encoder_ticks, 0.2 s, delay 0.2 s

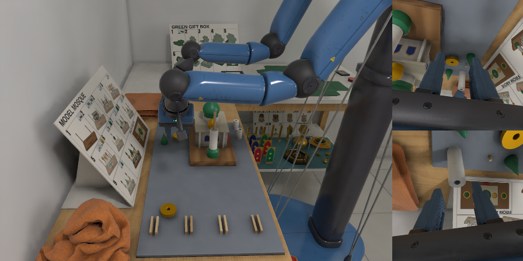R joints -12 16 79 4 -68 -9, 625 -87 105, 44 16 -88, -34 94 0, 43. L joints 6 24 72 28 -98 -93, 575 161 129, 0 -47 -88, 100 -1 0, 38. Torso joints 785. Base. Camera 556 904 574, -4 -86 -51, -100 4 2
1913,2232,2946,2092,1280,1950,43,2114,2315,2869,2370,935,992,38,785,0,0,2048

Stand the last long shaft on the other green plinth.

1911,2233,2915,2092,1309,1950,43,2114,2315,2870,2370,935,993,38,785,0,0,2048
